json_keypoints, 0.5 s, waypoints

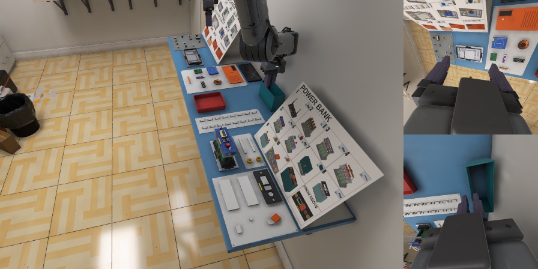R 412 -88 936, -1 0 -100, 98 -21 -1, 14. L 325 329 1114, 20 30 -93, -41 -84 -35, 94. Base. Camera -316 -783 1622, 32 60 -73, 88 -48 0
{"right": {"points": [413.0, -88.4, 1055.8, 395.8, -84.3, 935.9, 429.0, -91.4, 935.7]}, "left": {"points": [300.4, 293.7, 1226.0, 301.2, 281.3, 1093.8, 347.9, 377.1, 1134.2]}, "base": [0.0, 0.0, 0.000]}

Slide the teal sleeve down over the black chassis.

{"right": {"points": [413.1, -87.0, 1033.2, 396.8, -83.4, 913.2, 430.0, -90.4, 913.2]}, "left": {"points": [300.4, 293.7, 1226.1, 301.2, 281.3, 1093.8, 347.9, 377.1, 1134.2]}}
